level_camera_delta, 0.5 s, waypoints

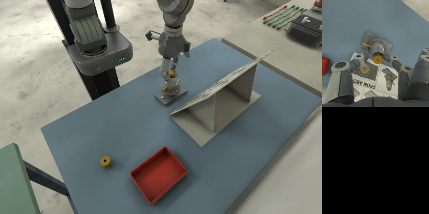R 41 484 550, -1 100 1, 45 -1 89, 38, tips 0 -31 176, 30 123 158, 0 31 179, -30 124 157. Camera 631, 0 80 60, 100 -1 0

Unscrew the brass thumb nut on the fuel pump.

R501499499499570500487t500500500i500503498m500494498r500500500
